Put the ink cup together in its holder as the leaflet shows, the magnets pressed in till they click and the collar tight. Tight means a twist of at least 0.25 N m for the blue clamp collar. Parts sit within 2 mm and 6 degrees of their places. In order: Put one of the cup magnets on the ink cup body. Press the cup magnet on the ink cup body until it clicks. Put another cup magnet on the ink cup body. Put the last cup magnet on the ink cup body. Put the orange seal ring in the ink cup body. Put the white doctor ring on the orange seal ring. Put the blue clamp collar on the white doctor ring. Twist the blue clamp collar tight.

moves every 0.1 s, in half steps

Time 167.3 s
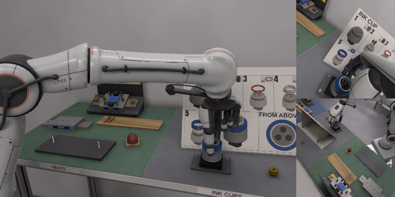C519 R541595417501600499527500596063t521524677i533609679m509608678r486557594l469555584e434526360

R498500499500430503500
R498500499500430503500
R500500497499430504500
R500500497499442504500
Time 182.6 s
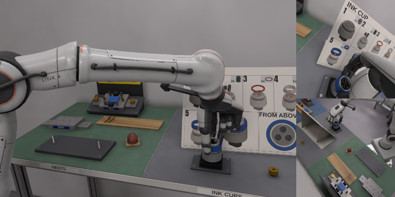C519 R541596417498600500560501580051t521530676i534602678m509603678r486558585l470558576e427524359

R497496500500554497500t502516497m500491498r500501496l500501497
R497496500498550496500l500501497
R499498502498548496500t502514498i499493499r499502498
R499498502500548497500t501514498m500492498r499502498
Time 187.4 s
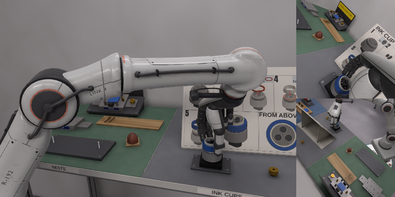C519 R541595417501600500481500598063t521524677i534609678m509609678r486557594l470556584e451536363

R497500500499460504500
R497500500499478504500
hold
hold
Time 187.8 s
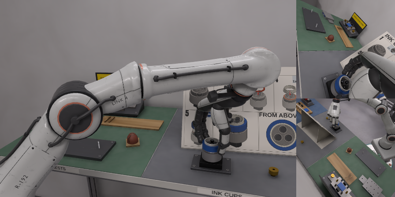C519 R541595417500600500462500593063t521524677i534609678m509609678r486557594l470556584e459542365

hold
R496498499500502500500t500503500i500497500m500498500
R496498499500504500500t500505500i500495500m500495500
R498496499500508500500t500505500i500495500
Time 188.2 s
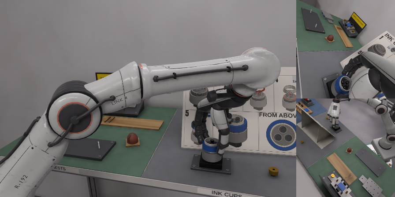C519 R541596417500600500464500593058t521527677i534606678m509606678r486557594l470556584e458542365

R498498499500516500500t500504500i500495500m500496500
R498498499501532498500t500504499i500497499m500498499r500500499
R498498499501548498500t501515497i499493498m499492498r500500496l501500497
R498498499500564497500t502526494i498488497m499488496l501501496
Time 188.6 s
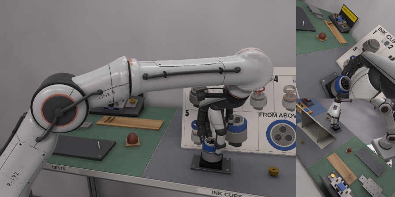C519 R541596417499600500486500599053t521529676i534603678m509604677r486557593l470556584e451536363

R497496500500572497500t503527494i498487498m499487497r500500496
R497496500501576496500i498487498m500487497r500500496l501501496
R497496500501572496500t502525495m500488497r500500496
R497496500501566496500t502524495i499488498m500489497r500501496l500501497
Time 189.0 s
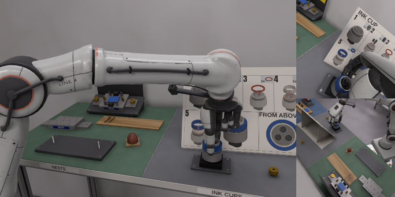C519 R541596417498600500539501592051t521530676i534602678m509603677r486557587l470557578e434526360

R497496500501564496500t502522495i499489498m500490497r500501496l500501497
R497496500501560496500t502520496i499490498m500491498r500501496l500501497
R497496500498554496500t502518497i499491499r499501496l500501497
R499496502498550496500t502517497i499492499m500492498l500501497
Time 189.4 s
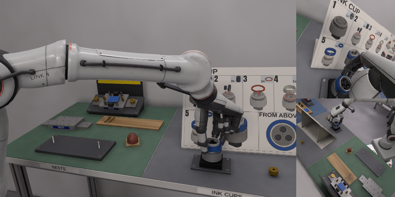C519 R541596417499600500575501566051t521530676i534602678m509604678r486558582l470558574e423522359

R499498502500550497500t502516497r499502498
R497498500500548497500t502515497i498493498m500493498
R499498502498548499500t502514497r500502499
R500498500498550499500t501513498r500502499
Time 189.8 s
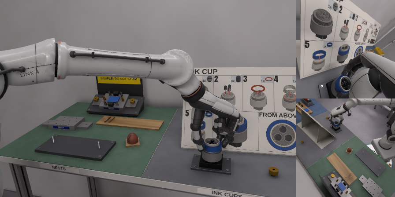C519 R541596417499600501594501533052t521530676i534602678m509604678r486560580l469559572e418521360

R500498500498552499500t502515498
R499498502498558499500t502517497i499492499m500492498
R500498500497566497500t502518497
R500498500496578499500
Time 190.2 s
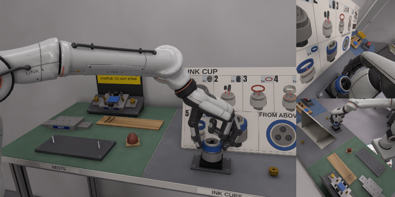C519 R541596417500600501599500489051t521530676i534602678m509604678r486561580l469559572e419522363

R502498501497590500500t501517497
R502498501497590500500
R501498498497586500500t501515497m500493498
R501498498497568500500
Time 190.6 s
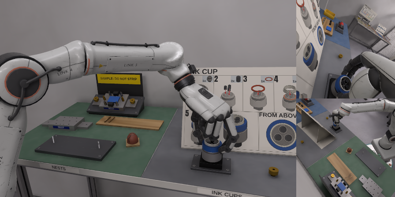C519 R541596417501600501572500430052t521530676i534602678m509604678r486561580l469559572e430528374

R500498500497550500500t502514497i499493498
R500498500497528503500
Ri499493499
Rt503517497i499492499m500492498
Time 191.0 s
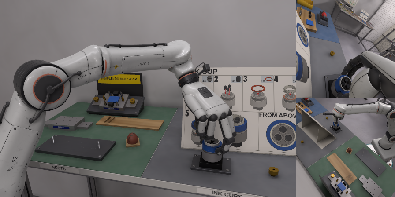C519 R542596417500600500553500415052t520530676i534602678m509604678r486561580l469559572e437532380

Rt503518497m500491498
Rt502515498i499493499m500493498
Rt501505499i500497499m500497499
R498498499500498500500t500499500i500501500m500501500
R498498499500496500500t500499500m500501500
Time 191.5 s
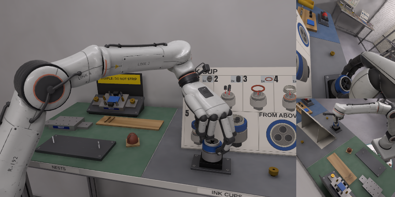C519 R542596417500600500554500416054t520529676i534603678m509604678r486561580l469559572e437532380

R498498499501492498500t500498500i500502500m500502500
R498498499501476498500t500498500i500502500m500502500
R497498497500460500500t500496500i500504500m500504500
R497496497500440500500t500497500i500504500m500502500r500499502l500499502
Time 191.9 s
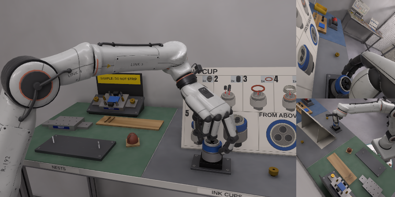C519 R542596417499600500572500430061t520525676i534607678m509608678r486561580l469559572e433529376

R498496499500424500500r500500505
R497496497501414498500t501500500r500499506l501498507
R496498499503412497500r500499504l501498505
R497496497503420497500r500496506l500499503
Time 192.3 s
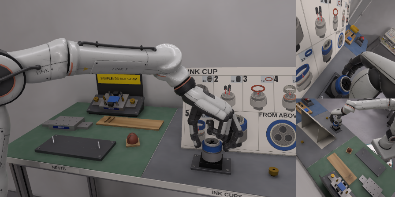C519 R541596417499600498599501487063t521524676i534609678m509609678r486559586l469556579e422523365

R497496497504430498500r500497505l501498504
R498496496504442498500r500498505
R498498496504448498500r500500503l501499503
R498496496504452498500r500500502l500500502
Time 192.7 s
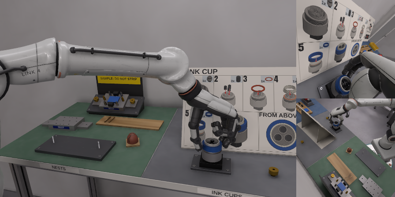C519 R541596417500600499595501530063t521524676i534609678m509609678r486557592l470554583e418521360

R500496497503454500500l500501502
R500498497501456498500r500500501
R498500499503456500500
R498498499502454501500
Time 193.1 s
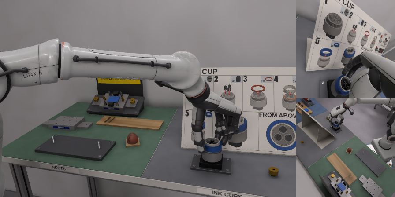C519 R541596417500600499580500561063t521524676i534609678m509609678r486557594l470555584e420522359

R500498497502452501500
R500500497502448501500
R500500497502446501500
R498500499502440501500
